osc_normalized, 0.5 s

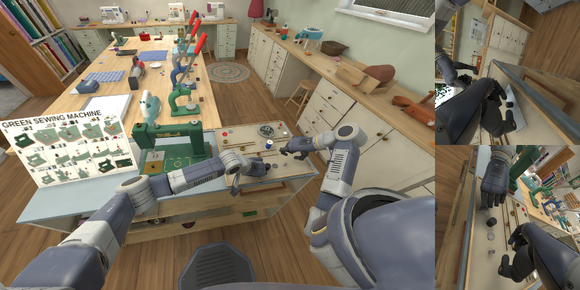R 425 -423 77, 14 -10 -99, 57 82 0, 14, tips 18 27 106, 17 68 108, 7 44 74, -10 40 66, -21 39 59. L 418 -250 18, 47 -16 -87, 33 94 0, 14, tips 17 -27 106, 17 -67 107, 6 -44 74, -10 -40 66, -22 -39 60. Base. Head -11 50. Camera 109 -18 624, 63 -13 -77, -20 -98 0

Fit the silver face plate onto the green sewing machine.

[0.000, 0.000, 0.000, 0.000, 0.000, 0.000, 0.70, 0.000, 0.000, 0.000, 0.000, 0.000, 0.000, 0.000, 0.000, 0.000, 0.000, 0.000, 0.000, 0.000, 0.000, 0.000, 0.002, 0.009, -0.037, 0.000, 0.000, 0.000, 0.71, 0.000, 0.000, 0.000, 0.000, 0.000, 0.000, 0.000, 0.000, 0.000, 0.000, 0.000, 0.000, 0.000, 0.000, 0.000, 0.000, 0.000, 0.000, 0.000, 0.000]
